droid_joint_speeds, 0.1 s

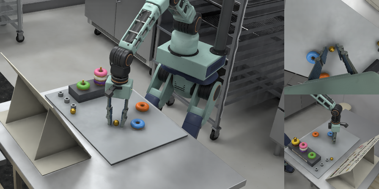R joints -9 47 -4 76 4 57 -22, 625 62 34, 0 0 -100, 43 -91 0, 38. Torso joints 343. Base. Camera 1871 941 1098, -72 -45 -52, -57 81 9

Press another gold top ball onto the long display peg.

[0.00, 0.01, 0.00, 0.00, 0.00, 0.00, 0.00, 0.73, 0.000, 0.000, 0.000, 0.00]
